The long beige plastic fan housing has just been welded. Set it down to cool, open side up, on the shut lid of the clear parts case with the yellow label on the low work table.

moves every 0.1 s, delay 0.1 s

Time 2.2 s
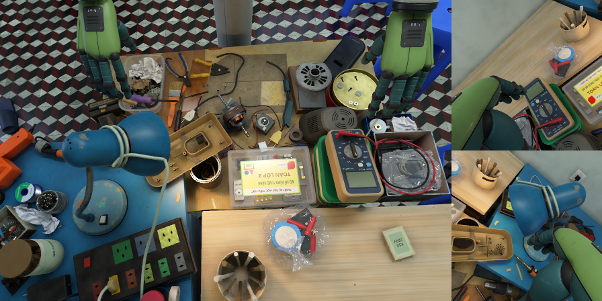C571 R443617330500600500499500400096t515488623i521606624m504606625r487607622l472604602e395614408 L563617317500600500501500600096t515512623i521394624m504394625r487393622l472396602e602609405

hold
Lt500501499i500498499
Lt500508497i500491496m500495498r500498499
Lt499515492i500484491m500490494r500492495l499495497
Lt501520487i500478485m500481487r500485490l499489492
Lt501517486m500481486r500483488l498482484
Lt500510491i500490490m500487490l499487487
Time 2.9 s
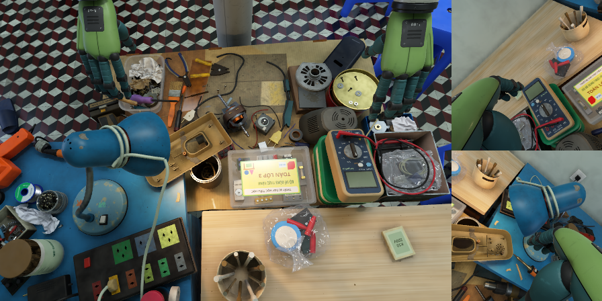C571 R443617329500600500499500400096t515488623i521606624m504606625r487607622l472604602e395614408 L563617317500600500501500600096t516528614i521377615m504380616r487382615l471388597e602609405

Li500495494m500494494r500492494
Lt499501498r500494495l499495494
Lm500499499l500498497
L497501500l500498498
L493501500500499500500l500499499
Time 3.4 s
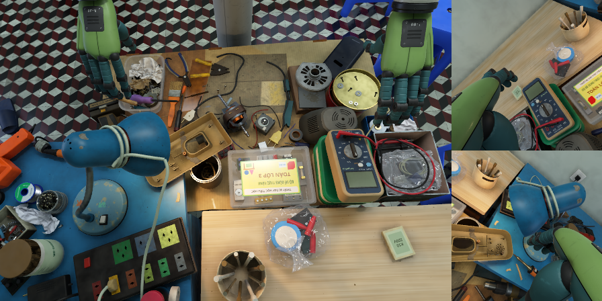C571 R443617329500600500499500400096t515488623i521606624m504606625r487607622l472604602e395614408 L563617317500600500500500600096t515536606i521370607m504370608r487370605l470376584e602610405

L489502499499497501500l500499500
L485503500499496501500
L481504500500496501500
L478505500500496501500
L475506500499495502500
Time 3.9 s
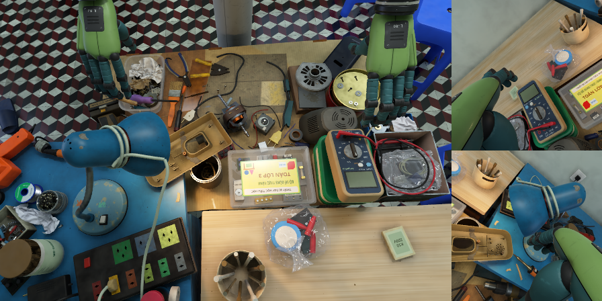C571 R443617329500600500499500400096t515488623i521606624m504606625r487607622l472604602e395614408 L555618317499600499495501600096t515536606i521370607m504370608r487369605l469375584e596613403

L473507500499495502500
L470508500499494502500
L466509501499493502500
L465510500499493502500
L466510498498493502500
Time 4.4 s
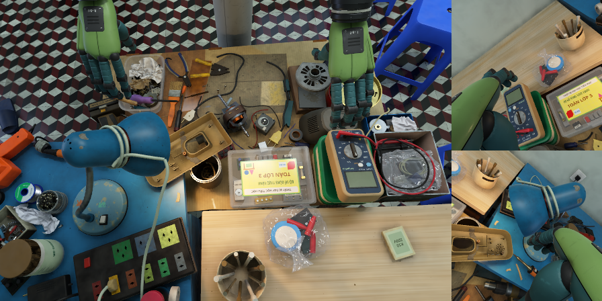C571 R443617329500600500499500400096t515488623i521606624m504606625r487607622l472604602e395614408 L538622318495600497483502599096t515536606i521370607m504370608r487369605l469375584e584619399

L464511498498493503500
L461512500499492503500
L461513500499492502500
L461514499498492502500
L463516498499492503500
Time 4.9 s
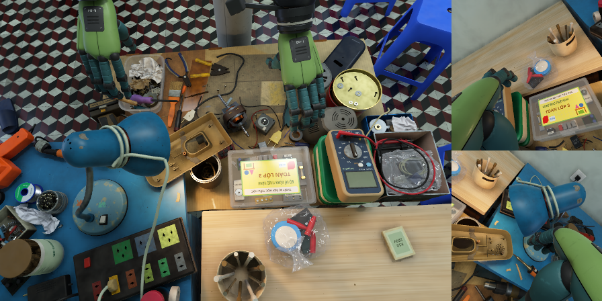C571 R443617329500600500499500400096t515488623i521606624m504606625r487607622l472604602e395614408 L518629318491599493469504595096t515536606i521370607m504370608r487369604l469375584e566624397

L463517498499492503500e474503495
L465517497498492502500e483497491
L466517497498493502500
L468517497499493503500
L470518498499493503500e475502500
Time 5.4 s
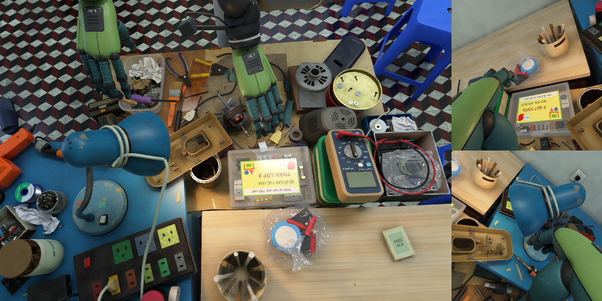C571 R443617329500600500499500400096t515488623i521606624m504606625r487607622l472604602e395614408 L498638317488599489455504589096t515536606i521370607m504370608r487369604l469375584e552625396

L474519497499494502500
L475519496499494502500
L477518495499495502500
L480518496499497501500
L484516496
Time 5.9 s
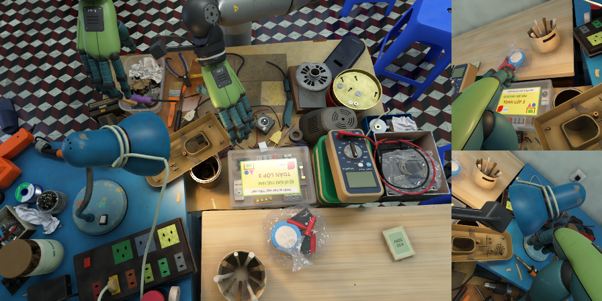C571 R443617329500600500499500400096t515488623i521606624m504606625r487607622l472604602e395614408 L484648315485598486445504583096t515536606i521370607m504370608r487369604l469375584e541625396

L487514496e493496495
L490512496e499494492
L493510496
L496507497e500497495
hold
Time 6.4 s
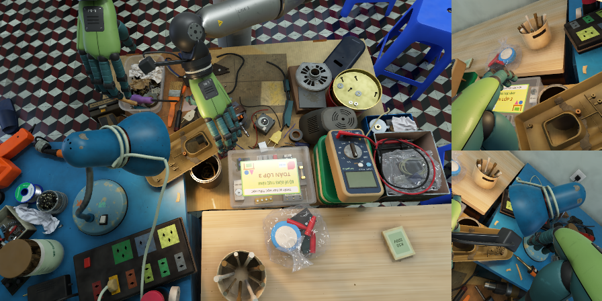C571 R443617329500600500499500400096t515488623i521606624m504606625r487607622l472604602e395614408 L478655313485598486445504583096t515536606i521370607m504370608r487369604l469375584e538623394

hold
hold
L500500500i500501501r500501501
L499502499t500496505i500505505m500505505r500505504l501503504
L498505498
L496508497t500496504i500505504m500505504r500505504e498497497
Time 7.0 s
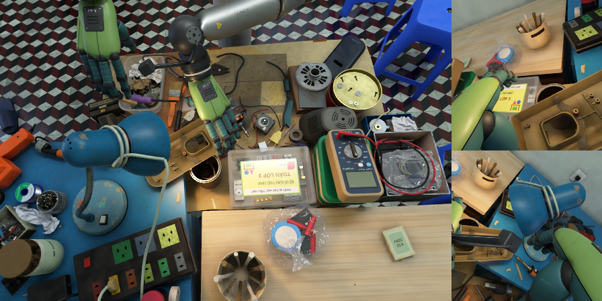C571 R443617329500600500499500400096t515488623i521606624m504606625r487607622l472604602e395614408 L478656313485598486445504583096t515534609i521373609m504372611r487372607l470377585e538623393

L495511496t500497503i500506505m500506505r500504504l501504505e499495494
L495513496t500497502i500505504r500504504l501505505e500494493
L494515496t500497502r500504503
L494515496t500497502e498495494
L493515497e499493491
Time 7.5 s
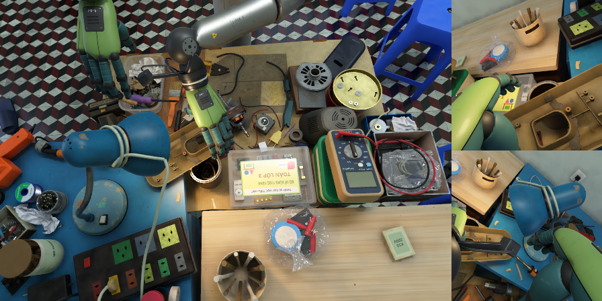C571 R443617329500600500499500400096t515488623i521606624m504606625r487607622l472604602e395614408 L475663311485598486445504583096t515529613i521380615m504379617r487378612l471383592e537620390

L494514497i500503501m500502500e499494492
L494512498i500501500m500500499
L496510499t500499500i500499500e498496496
L498507498i500498499m500499500
hold
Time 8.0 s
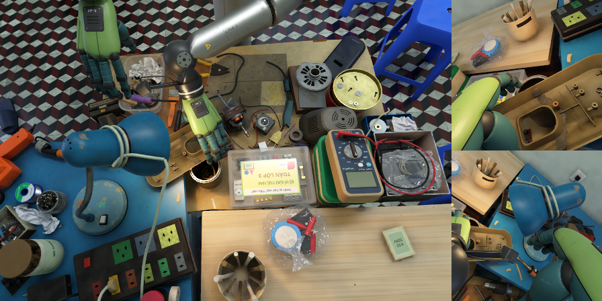C571 R443617329500600500499500400096t515488623i521606624m504606625r487607622l472604602e395614408 L472670310485598485445504583096t515527615i521380616m504380616r487379613l471383592e536617387

hold
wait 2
Lt493498502i501503503m500504503r499504503
Lt494490506i501509504m500508503r499509504
Lt494488506i501509504m500509503r499509504
Lt491488503i500509503m500509502r500509503
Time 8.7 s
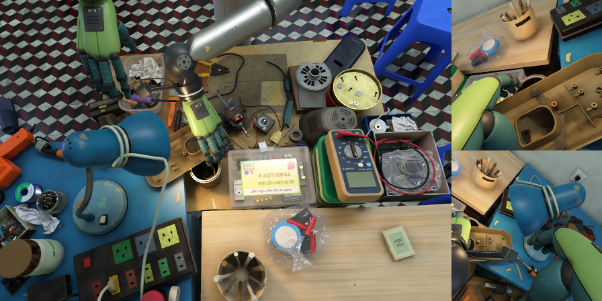C571 R443617329500600500499500400096t515488623i521606624m504606625r487607622l472604602e395614408 L472670309485598486445504583096t509521618i522386618m504385619r487385616l471383592e535617387

Lt489490501i500508503m500507502r500509503
Lt490494499i500508502m500507502r500509502
Lt493496499i500509502m500506502r500509502
Lt492496499i500509502m500506502r500509502
Lm499507502r500509502
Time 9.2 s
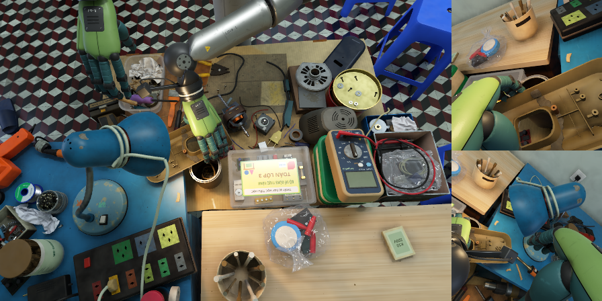C571 R443617329500600500499500400096t515488623i521606624m504606625r487607622l472604602e395614408 L472670309485598485445504583096t497516617i522395621m504395622r486393618l471383592e535617387

Lt497494502i500504502m499507502r501509502
Lt501494502i500502501m499508501
hold
hold
L500498500
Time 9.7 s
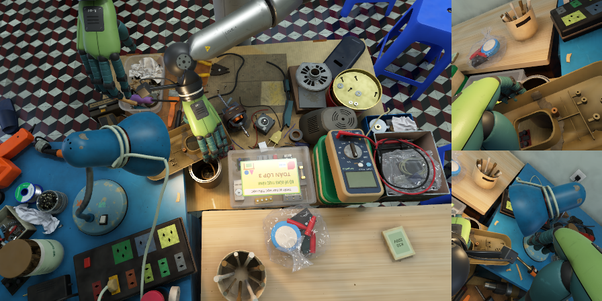C571 R443617329500600500499500400096t515488623i521606624m504606625r487607622l472604602e395614408 L472670309485598485445504583096t496518617i522396622m503398623r487395619l471383592e535617387

L500496500t498494501
L502492500t497494501
L504489500e508498496
L505489502
L506490503
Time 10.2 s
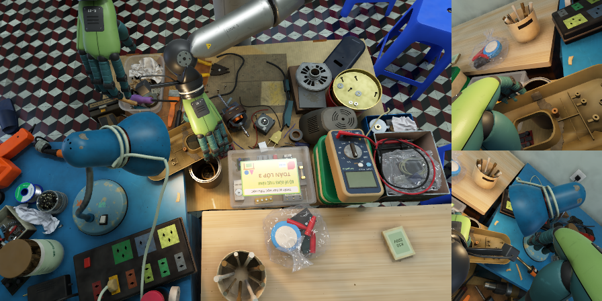C571 R443617329500600500499500400096t515488623i521606624m504606625r487607622l472604602e395614408 L473667310485598485445504583096t496518617i522396622m503398624r487396619l471383592e538617386

L509491502
L509492502
L508495502
L505497502
hold
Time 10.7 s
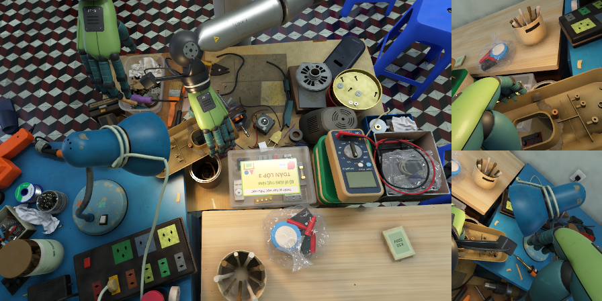C571 R443617329500600500499500400096t515488623i521606624m504606625r487607622l472604602e395614408 L477663311485598486445504583096t496518617i522396622m503398623r487396619l471383592e543618386

hold
hold
L504499499500501501500
L507498499500502501500
L509497499500503501500
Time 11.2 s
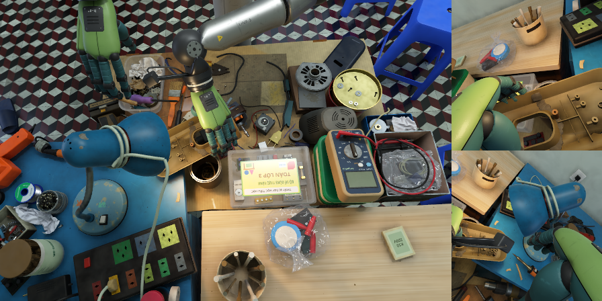C571 R443617329500600500499500400096t515488623i521606624m504606625r487607622l472604602e395614408 L479662311484598486446503584096t496518617i522396622m503398623r487396619l471383592e545618386

L510496497499504501500
L513497496499504501500
L514497496500504501500
L516497495500504501500
L518497494499505501500
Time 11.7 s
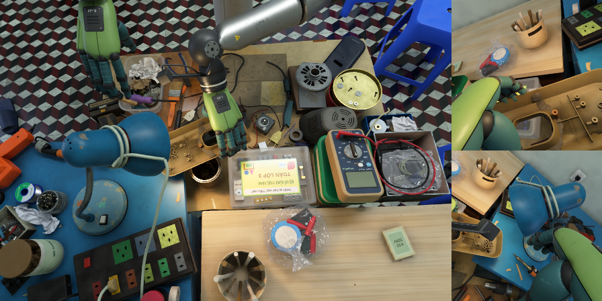C571 R443617329500600500499500400096t515488623i521606624m504606625r487607622l472604602e395614408 L486661308482597487452503588096t496518617i522396622m503398623r487396619l471383592e553618387

L520498493499506501500e524496500
L522499492499506501500
L522498491499507501500
L523498491499507502500
L524499490499507502500
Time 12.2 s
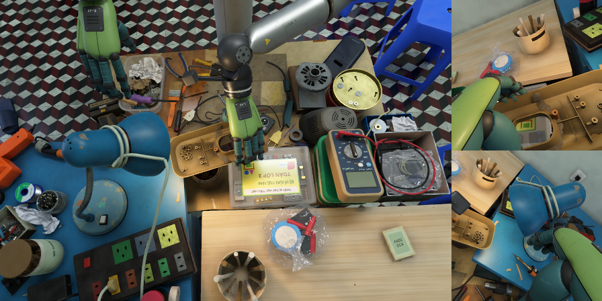C571 R443617329500600500499500400096t515488623i521606624m504606625r487607622l472604602e395614408 L497660303478597487463504593096t496518617i522396622m503398623r487396619l471383592e566616387

L524500490499507502500
L524500490499507501500
L524500490500507501500e522490500
L523500490500507502500
L523501490499507502500
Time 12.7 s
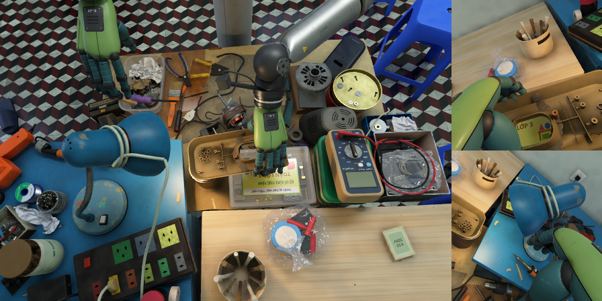C571 R443617329500600500499500400096t515488623i521606624m504606625r487607622l472604602e395614408 L510660297474596490477504597096t496518617i522396622m503398623r487396619l471383592e578612387

L521502491499506501500
L520503491499506501500
L519503493499505502500
L519503494499504501500
L517503495
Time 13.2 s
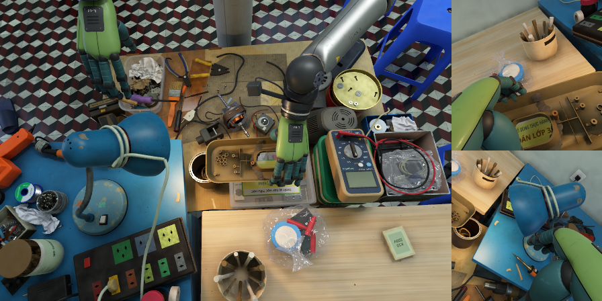C571 R443617329500600500499500400096t515488623i521606624m504606625r487607622l472604602e395614408 L521662293471595491487505599096t496518617i522396622m502398623r487396619l471383592e585609388

L514503495500501500500
L512503495
L511503496
L509503498
L507502499
